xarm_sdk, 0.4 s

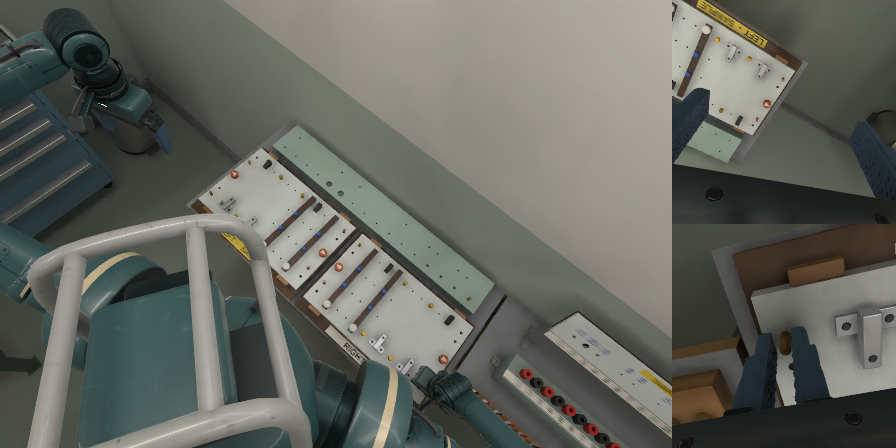R 181 -402 14, 1 -1 -100, 32 95 -1, 14. L 339 362 445, 0 0 -100, 0 100 0, 110. Base. Camera 67 -100 1047, 40 8 -91, 39 -92 9
right.set_servo_cartesian([180.7, -401.7, 13.6, -179.7, 0.8, 161.6])
right.set_gripper_position(104)
left.set_servo_cartesian([339.3, 361.5, 444.5, 180.0, 0.0, -180.0])
left.set_gripper_position(850)
base.move(0.0, 0.0, 0.0)

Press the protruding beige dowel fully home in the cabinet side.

right.set_servo_cartesian([180.0, -402.0, 30.9, -179.7, 0.8, 161.5])
left.set_servo_cartesian([339.1, 361.6, 444.4, 180.0, 0.0, -180.0])
base.move(0.0, 0.1, 0.0)
